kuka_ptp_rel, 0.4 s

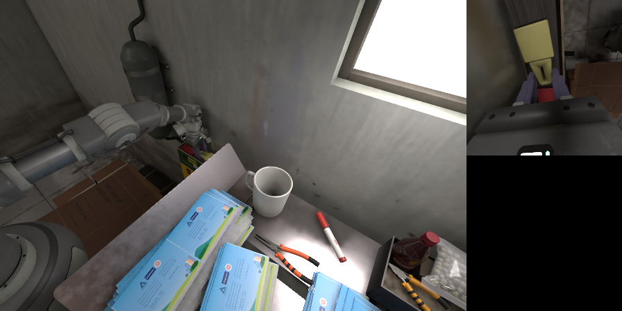R joints -40 85 27 41 -36 55 -74, 486 511 698, 9 3 -100, -68 -73 -8, 32. Torso joints 79. Camera 538 -207 1399, 10 69 -71, 99 -13 1

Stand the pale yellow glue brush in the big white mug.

PTP_REL {A1 1.49, A2 -6.35, A3 -0.17, A4 8.08, A5 0.18, A6 -0.95, A7 2.06}
GRIP(0.0)
